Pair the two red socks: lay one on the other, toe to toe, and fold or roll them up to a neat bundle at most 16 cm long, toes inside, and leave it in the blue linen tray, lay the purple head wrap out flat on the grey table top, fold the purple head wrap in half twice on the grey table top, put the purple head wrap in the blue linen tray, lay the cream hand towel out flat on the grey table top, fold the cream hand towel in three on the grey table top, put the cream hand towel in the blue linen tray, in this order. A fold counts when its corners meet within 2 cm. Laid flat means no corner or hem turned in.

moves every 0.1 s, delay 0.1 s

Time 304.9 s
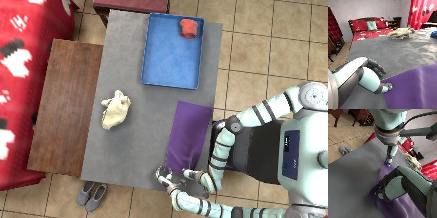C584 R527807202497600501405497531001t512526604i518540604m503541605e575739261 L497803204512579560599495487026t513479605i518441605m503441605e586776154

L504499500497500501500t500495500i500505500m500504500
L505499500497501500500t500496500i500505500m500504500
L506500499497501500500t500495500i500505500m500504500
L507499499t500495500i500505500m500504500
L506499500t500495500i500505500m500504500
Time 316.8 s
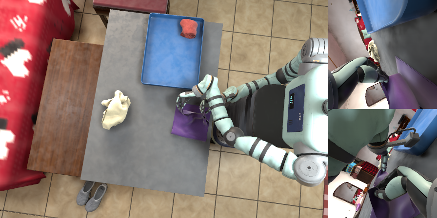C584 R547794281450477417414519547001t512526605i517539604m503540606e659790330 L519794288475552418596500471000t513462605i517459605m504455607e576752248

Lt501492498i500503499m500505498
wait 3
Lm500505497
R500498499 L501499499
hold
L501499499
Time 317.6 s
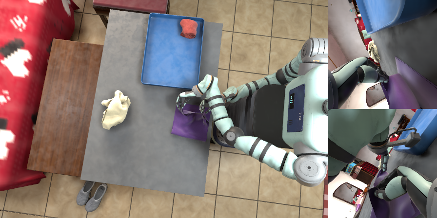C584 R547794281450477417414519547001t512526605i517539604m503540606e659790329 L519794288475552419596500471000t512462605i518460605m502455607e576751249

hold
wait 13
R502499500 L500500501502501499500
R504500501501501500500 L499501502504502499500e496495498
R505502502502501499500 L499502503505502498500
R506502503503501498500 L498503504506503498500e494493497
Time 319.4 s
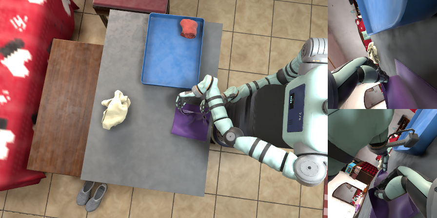C584 R548794281449478417414519548001t512526605i517539604m503540606e660789329 L518795289475556421595500469000t512462605i518460605m502455607e575751248

R506502503503502498500 L497504505507503498500
R505502502 L498503504506503497500
R504501501501501500500t502513497 L498502503505502498500t501490497i499505498
R504500501 L498501502503501499500t501489497m501505498
R503500500501500499500 L500500500502501499500t502489496i499506497m501504498
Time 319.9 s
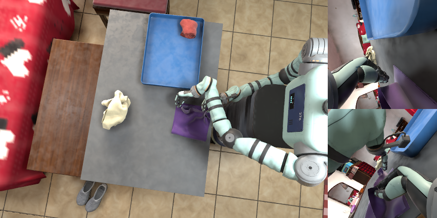C584 R550796283446482418416519551001t512526605i517539604m503540606e663789329 L516798292474565428594499465000t511461605i518460605m503458606e573749246

Rm501495498 Lt502489496
Ri500492497 Lt503488496i499507497
Rt502513496 Lt501503500i500498500m500501499
Lt501504500
L501498500i500499500
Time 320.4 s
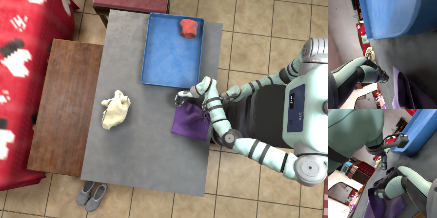C584 R550797283446483417416519551001t512526605i517539605m504540606e663789330 L516798292474566429593499464000t511461605i518459605m503457606e573749246

Lt502494498i499504499m501503499
Lt502491497i499506499m501504499
hold
Lt502497499i500503499m500502499
Lt501500500i500499500m500501499
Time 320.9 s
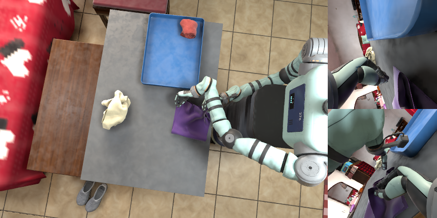C584 R550797283446483417416519551001t512526605i518539605m504540606e663789330 L516798292474566429593499464000t511461604i517460605m504458606e573748246

Li500499500
hold
Lt502498499
hold
Lt502497499
Lt502495499i500501500m500502499
hold
Lt502496499
Lt502498499i500501500m500501499
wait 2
Lt502495498i500502499m500502499
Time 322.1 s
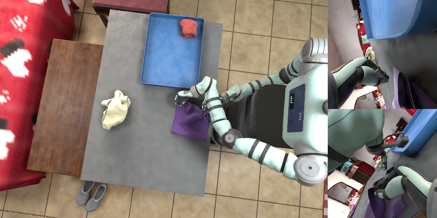C584 R550797283446483417416519551001t512526605i518539605m504540606e663789330 L516798292474566429593499464000t511463604i518460605m503458605e573748246

Lt502494498i500503499
hold
Lt502496499i499500500
Lt502497500i499500500
Lt502497499
Lt502496499i500502499
Lt502497499i500502499
Lt502496499i500503499
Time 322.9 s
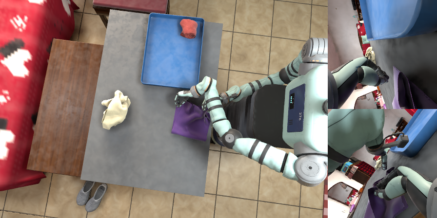C584 R550797283446483417416519551001t512526605i518539605m504540606e663789330 L516798292474566429593499464000t511462604i518459605m503458605e573748246

Lt502494498i499504499m501503499
hold
Lt502497499i500502499m500502499
Li500502499m500502499
Lt502496499i500503499
Lt502495498m500503499
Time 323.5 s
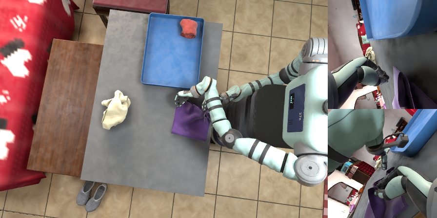C584 R550797283446483417416519551001t512526605i518539605m504540606e663789330 L516798292474566429593499464000t512462604i518459605m503458605e573748246

hold
Lt501498499i499502499m500502499
hold
Re497501506
R501498500e496502510 Lt502496499
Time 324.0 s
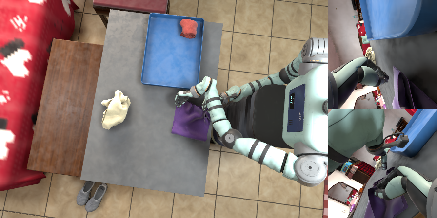C584 R550797283446483417416519551001t512526605i518539605m504540606e663789330 L516798292474566429593499464000t511463604i517460605m503458605e573748246

Re496501509
Re496501508
Re495500508 L501498499t502496499
hold
Re495500508 Lt502497499
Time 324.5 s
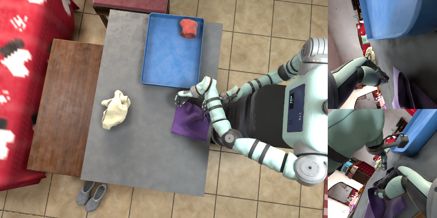C584 R550797283446483417416519551001t512526605i518539605m504540606e661789335 L516798292474566429593499464000t511463604i517461604m503458605e573749246

Re494501511
Re494501511
Re493500512 Lt502496499
Re491499514
R501499499500500501500e488499518
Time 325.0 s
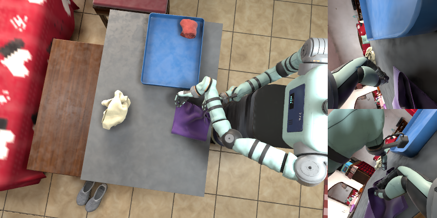C584 R550797283446483417416519551001t512526605i518539605m504540606e659789340 L516798292474566429593499464000t511463604i517461604m503458605e573749246

Re483498524
R500498499e477495531 Lt502497499
R501498500500501499500e479495526 L501497500t502498500i501498501m500500499
R504499501501503499500 L502495501t502506501i501491502m500493501
R506498501502505500500 L503493502500501501500t502515500i501483501m499485500
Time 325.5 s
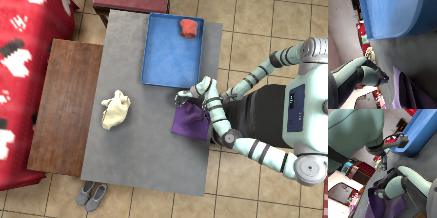C584 R550797283446483418416519551001t512526605i518539605m504540606e650788353 L516798292474566429593499464000t511463604i517461605m503458605e573749246

R506497500501506500500 L504492502499502501500t502518500i501481500m500484500
R506498500501506499500 L503493502t501515500i500485500m501487500
R505498501501506499500 L503493503500501500500i500491499m501493500
R504499502501505500500 L502494502500501500500
R502499501501503500500 L501496500
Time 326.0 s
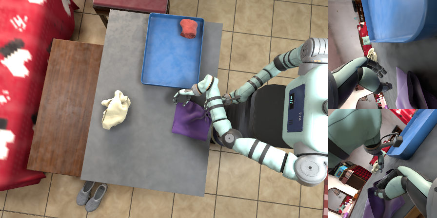C584 R552796284437486424423519560001t512527605i518539605m504540606e657789347 L518795294472565430593499462028t513481605i518440606m503440606e573748246

R501498499
hold
hold
hold
Rt502512496i499494497m500496497
Rt501505498i500503500m499504499
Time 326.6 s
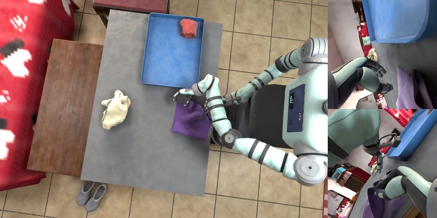C584 R553796285435486425424518563001t512527605i518539605m504540606e659789346 L518794294471565430592499462030t513482605i518439605m503439605e572748246

Rt501497499i500514501m499515500
Rt501493500i500518501m500516499
Rt500491501i500518500
Rt500494501i500509500m500507500
Rt500498500
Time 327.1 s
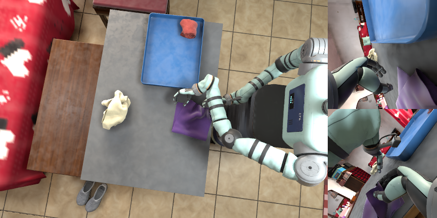C584 R553796285435486425424518563024t513521605i518558605m504556605e659789346 L518794294471565430592499462030t513482605i518439605m503439605e572748246

Rm500502500
Ri500499500
hold
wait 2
R503499501500501500500 L502498500
R506499505501502499500 L503497501
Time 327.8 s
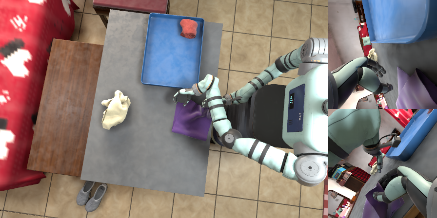C584 R553796285435486425424518563026t513520604i518558605m503559605e659789346 L518794295471565429592499462030t513482605i518439605m503439605e573748246

R510498509502502498500 L504495502
R514497512502502498500 L504494503500501500500
R516497515503502497500 L504493503
R516497515504502496500 L504493503500502500500
R516496515505501496500 L504494504
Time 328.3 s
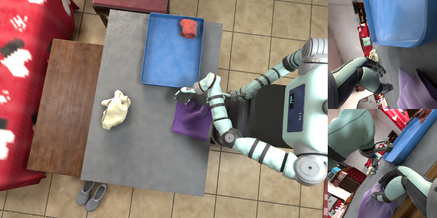C584 R559796292432493427428519566026t513520604i518558605m503559605e668787347 L519792296471565430592499461030t513482605i518439605m503439605e573748247

R515494516506500496500 L503495503501502500500
R514493517506499495500 L503495503
R513494517506498494500 L503495503500502500500
R511493517506498495500 L504495503
R511492517507498495500 L504496502500501500500
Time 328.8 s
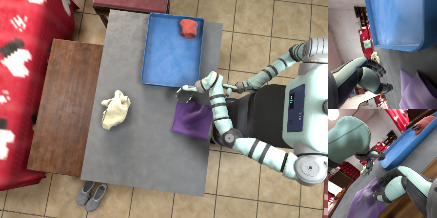C584 R567795302433508427429519567026t513520604i518558605m503559605e674783359 L521790299468565431590499457030t513482605i518439605m503439605e572747247

R510492517507497494500 L503497502500501500500
R509492516507497494500 L503497501500502500500
R507492513506497495500 L502497501
R505493509504498497500 L502497501
R503495505503499498500
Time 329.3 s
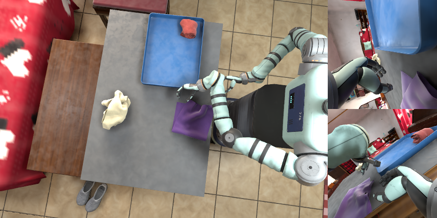C584 R572792311438524425427518566026t513520604i518558605m503559605e671773378 L522789301466565432589499455030t513482605i518439605m503439605e572747247

hold
hold
hold
hold
R502496508502497499500 L503499500500502501500
R504494518505494497500 L506500502500503502500e499498499
